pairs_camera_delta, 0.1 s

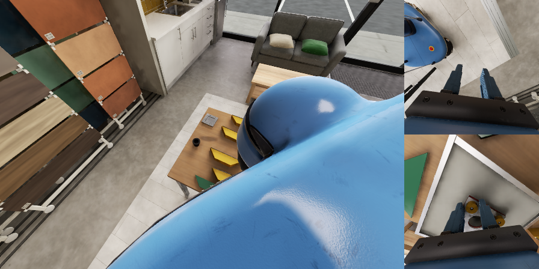R 569 104 851, 1 54 84, -96 24 -15, 34. L -440 763 487, 0 55 84, -95 27 -18, 40. Base. Camera 854, 0 -54 -84

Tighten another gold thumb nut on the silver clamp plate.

R: position x=+0 y=+0 z=+0 rotation rx=+0.0 ry=+0.1 rz=+0.1 grip=-34 | L: position x=+0 y=+0 z=+0 | base forward=+0 left=+0 turn_left=+0.0
